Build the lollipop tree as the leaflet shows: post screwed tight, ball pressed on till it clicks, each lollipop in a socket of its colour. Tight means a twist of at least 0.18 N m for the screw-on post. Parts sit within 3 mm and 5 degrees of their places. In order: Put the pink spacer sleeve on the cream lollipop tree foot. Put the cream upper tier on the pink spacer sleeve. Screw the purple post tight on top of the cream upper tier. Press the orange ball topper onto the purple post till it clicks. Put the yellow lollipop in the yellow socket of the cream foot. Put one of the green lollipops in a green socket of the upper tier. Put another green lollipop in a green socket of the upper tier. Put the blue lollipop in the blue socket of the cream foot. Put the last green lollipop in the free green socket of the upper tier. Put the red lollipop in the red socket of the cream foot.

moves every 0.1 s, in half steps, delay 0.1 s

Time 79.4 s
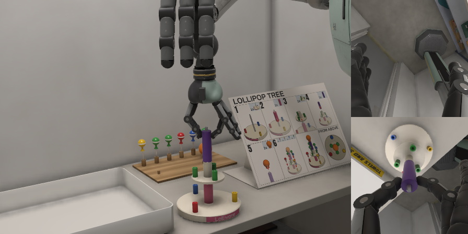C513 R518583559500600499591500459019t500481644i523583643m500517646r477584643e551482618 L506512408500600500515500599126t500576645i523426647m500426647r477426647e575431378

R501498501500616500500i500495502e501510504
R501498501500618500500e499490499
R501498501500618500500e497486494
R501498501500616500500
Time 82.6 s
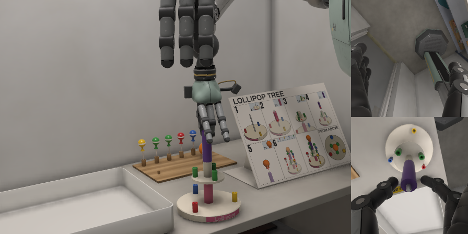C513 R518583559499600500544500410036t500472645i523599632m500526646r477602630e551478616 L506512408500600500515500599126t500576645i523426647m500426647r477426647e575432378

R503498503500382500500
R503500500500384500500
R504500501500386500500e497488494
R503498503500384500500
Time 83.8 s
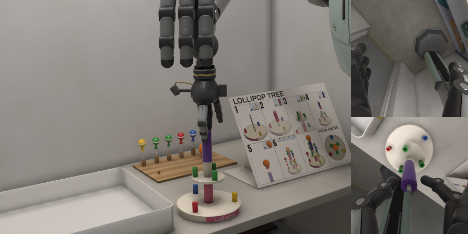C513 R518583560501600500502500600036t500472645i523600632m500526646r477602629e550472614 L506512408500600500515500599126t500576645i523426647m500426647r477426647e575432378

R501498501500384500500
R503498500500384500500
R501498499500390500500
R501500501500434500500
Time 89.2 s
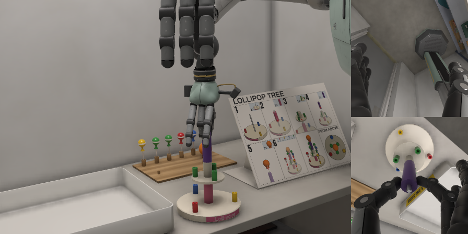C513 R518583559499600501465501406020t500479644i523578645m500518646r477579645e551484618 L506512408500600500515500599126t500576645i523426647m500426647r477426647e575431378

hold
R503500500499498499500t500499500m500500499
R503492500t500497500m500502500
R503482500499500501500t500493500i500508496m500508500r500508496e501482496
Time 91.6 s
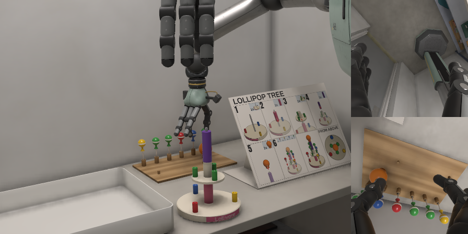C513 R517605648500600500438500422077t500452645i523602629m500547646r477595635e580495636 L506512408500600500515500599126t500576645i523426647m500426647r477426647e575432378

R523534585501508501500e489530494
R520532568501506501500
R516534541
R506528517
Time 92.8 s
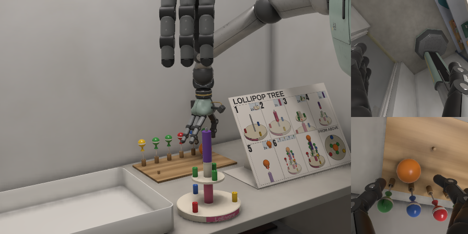C513 R522616667499600500433500425077t500452645i523602629m500547646r477595635e576502634 L506512409500600500515500599126t500576645i523426647m500426647r477426647e575431378

hold
hold
R501510499t500504500m500496500r500507494
R501524499t500507500m500492500
R501530499t500510500m500489500
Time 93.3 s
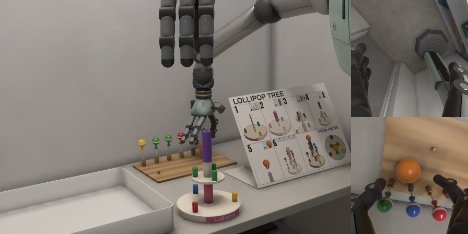C513 R522618667500600500433500425074t500453645i523602629m500545646r477597634e575504633 L506512408500600500515500599126t500576645i523426647m500426647r477426647e575431378

R503528500t500511500m500489500
R501522499t500511500m500488500
R504514499t500511500m500490500
R503506497t500507499i500499502m500489498r500502498
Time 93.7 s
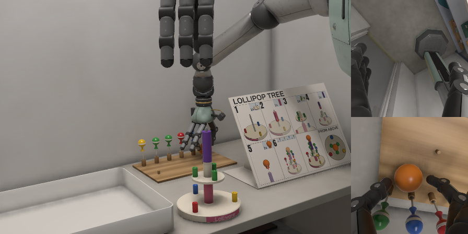C513 R522624667500600500433500425049t500465645i523602629m500532646r477600632e573508631 L506512409500600500515500599126t500576645i523426647m500426647r477426647e575431378

Rt500517496i500496503m500475492r500499501
Rt500526491i500494505m500461483r500496503
Rt500529489i500494505m500459481r500494505
Rt500529490i500494505m500460482r500493505
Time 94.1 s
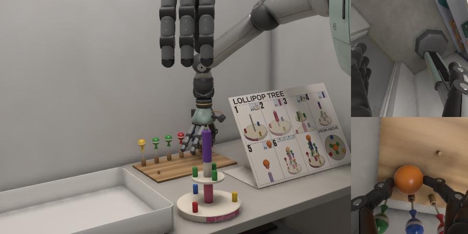C513 R522625667499600500433500425041t500469644i523598633m500527646r477597634e573508631 L506512408500600500515500599126t500576645i523426647m500426647r477426647e575431378

R501490499t500527491i500493505m500462484r500493505
R501480499t500526492i500493504m500463485
R501460499t500525492i500493504m500464485r500494504
R504442496t500523493i500493504m500465486
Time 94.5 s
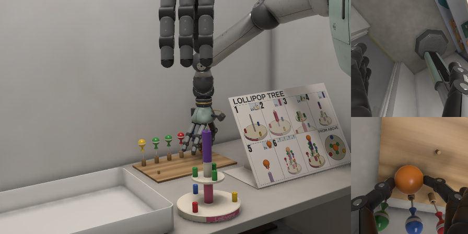C513 R522622667500600500434500425041t500469644i523590639m500528646r477590639e575505633 L506512409501600500515500599126t500576645i523426647m500426647r477426647e575431378

R503422486i500493504m500466487
R503408475t500522493i500494503m500467487
R501410453t500521494i500494503e537452514
R499420432499498499500i500495503m500468488r500499500
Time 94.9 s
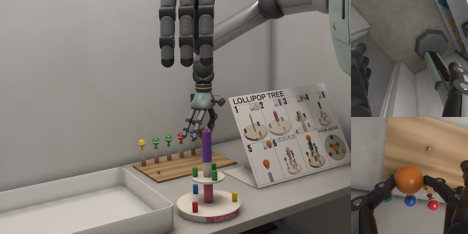C513 R522605663499600501433500425041t500469644i523582643m500528646r477586642e584495637 L506512409501600500515500599126t500576645i523426647m500426647r477426647e575432378

R499436415500488497500
R496448404500476500500
R498456397500470500500r500497502
R499458395499468499500r500496502
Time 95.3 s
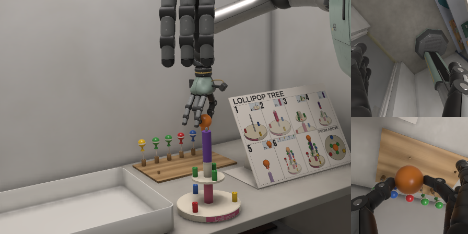C513 R521592644499600501443500418041t500469644i523578645m500528646r477585642e590491638 L506512408501600500515500599126t500576645i523426647m500426647r477426647e575432378

R499460395499468499500e486482494
R499462398499468499500
R498462400499466499500t500520494m500469488r500498501
R498462400499466499500
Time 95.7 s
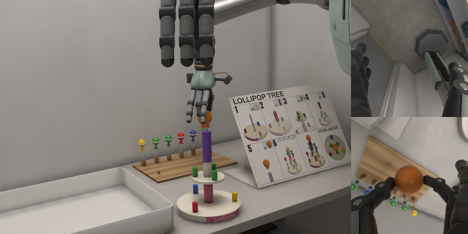C513 R521583622499600501465500406041t500469644i523578645m500528646r477581644e587488638 L506512408501600500515500599126t500576645i523426647m500426647r477426647e575431378

R496462398499468499500e462476488
R496462395500468500500e450462479
R499462395500468500500e450456476
R499462398499468499500e446450469
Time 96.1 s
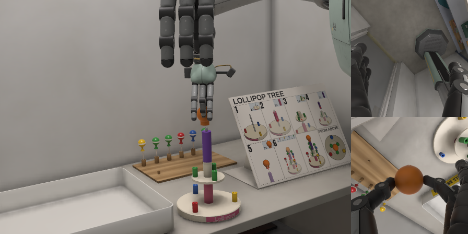C513 R519575599499600501490501400041t500469644i523578645m500528646r477579645e578480634 L506512408501600500515500599126t500576645i523426647m500426647r477426647e575432378

R499460398499468499500e442454465
R499460398499468499500e440460461
R499462398497468500500e443450452
R498462400499468501500e443446444
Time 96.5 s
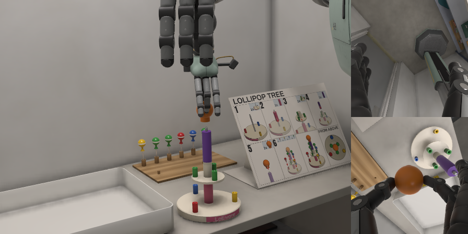C513 R519567577500600500515500401041t500469644i523578645m500528646r477579645e565470625 L506512408500600500515500599126t500576645i523426647m500426647r477426647e575431378

R499470412500476500500e447462448
R499486429499484499500e454482458
R501506459499492499500
R501518487
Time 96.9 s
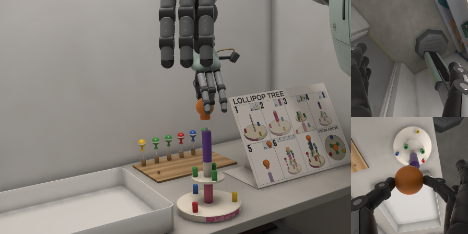C513 R518562559500600500531500405041t500469644i523578645m500528646r477579645e555464616 L506512408500600500515500599126t500576645i523426647m500426647r477426647e575431378

R501516501
R503506503499500501500
hold
hold
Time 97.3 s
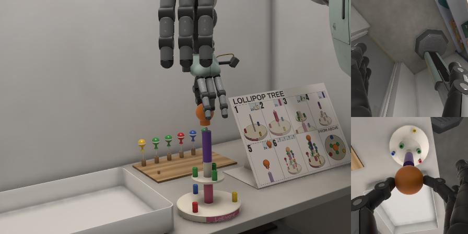C513 R518565558500600500531500405041t500469644i523578645m500528646r477579645e555466616 L506512408501600500515500599126t500576645i523426647m500426647r477426647e575431378

hold
hold
R503498503
hold
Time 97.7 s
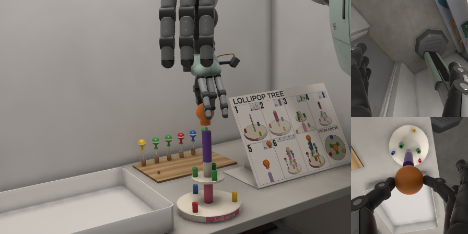C513 R518565558499600500531500405041t500469644i523578645m500528646r477579645e555466616 L506512408501600500515500599126t500576645i523426647m500426647r477426647e575431378

R503500503
hold
hold
hold
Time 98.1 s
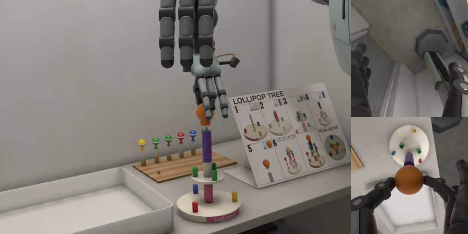C513 R518565558500600500531500405041t500469644i523578645m500528646r477579645e555466616 L506512408501600500515500599126t500576645i523426647m500426647r477426647e575431378

R504502501499500501500
R506508503496500501500
R506512503
R504514501
R504514501
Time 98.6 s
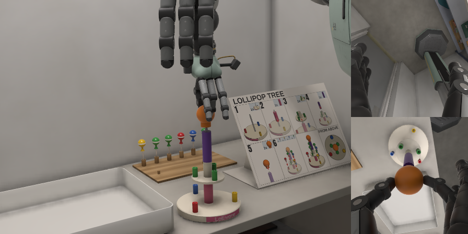C513 R518567559499600498531498405041t500469644i523578645m500528646r477579645e556468617 L506512408501600500515500599126t500576645i523426647m500426647r477426647e575431378

R503514500
R503512500
R503512500
hold
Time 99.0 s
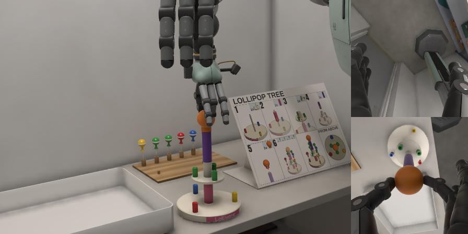C513 R518570559499600498531499405041t500469644i523578645m500528646r477579645e555469617 L506512408500600500515500599126t500576645i523426647m500426647r477426647e575431378

R503508500
R501506501t500522494m500467488
R501502501
R501498501
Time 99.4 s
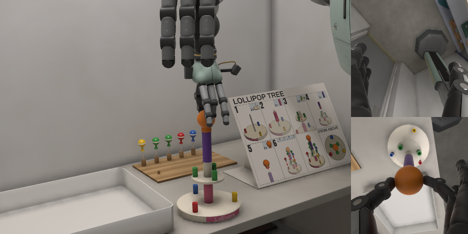C513 R518570559499600498531499405041t500469644i523578645m500528646r477579645e555469617 L506512408500600500515500599126t500576645i523426647m500426647r477426647e575431378

R503496500
hold
Rt500520494m500469488
hold
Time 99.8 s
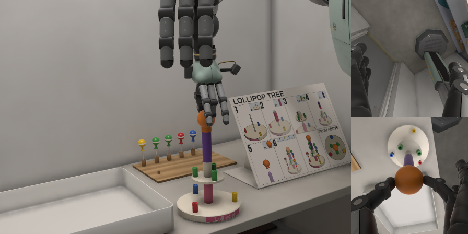C513 R518570559499600498531498405041t500469644i523578645m500528646r477579645e555469617 L506512408501600500515500599126t500576645i523426647m500426647r477426647e575431378

Rt500519494m500471489
Rt500514496m500478493
Rt500505499m500492498
Rt500499500m500500501
Rm500501500
hold
Rt500499500m500500499
R503498503500498500500t500498500m500502500
R503490503t500494500i500508496m500506500r500508496
R504480501500502500500t500495500i500514492m500506500r500514492
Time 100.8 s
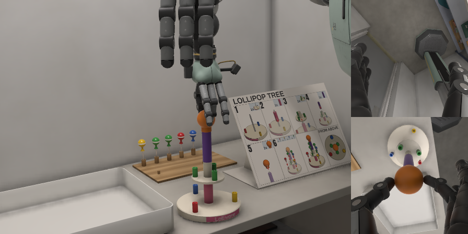C513 R518569559499600498532498405048t500466645i523578645m500531646r477579645e556469618 L506512408501600500515500599126t500576645i523426647m500426647r477426647e575431378

R503466500t500497500i500517489m500504500r500514492
R501448499i500513491r500511492e513470498
R503430500i500511492r500508494e520460497
R501420504e527448496
